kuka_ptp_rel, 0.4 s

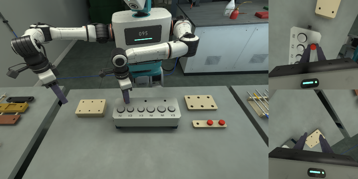R joints 131 72 -118 97 -77 100 -102, 420 -432 228, 0 0 -100, -82 -57 0, 55. L joints 95 -11 -89 74 -86 91 -171, 399 -131 137, 0 0 -100, -97 -25 0, 25. Torso joints 341. Base. Camera 858 -93 664, -71 1 -71, 9 99 -7

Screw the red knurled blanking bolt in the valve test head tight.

R: PTP_REL {A1 0.01, A2 0.05, A3 0.01, A4 0.02, A5 -0.01, A6 0.01, A7 -0.02}
L: PTP_REL {A1 0.04, A2 -0.08, A3 -0.04, A4 -0.01, A5 0.01, A6 -0.02, A7 0.44}
L: GRIP(40.3)
